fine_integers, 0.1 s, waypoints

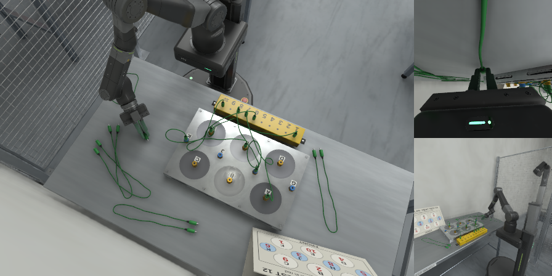R 583 -39 22, 43 63 -65, -83 56 0, 12. Base. Camera 909 418 1195, -34 -17 -93, -44 90 0
58335,-3856,2229,-10840,20559,5034,1244,0,0,0

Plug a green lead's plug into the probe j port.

58029,-4323,4159,-10927,20517,5061,21,21,-30,-13
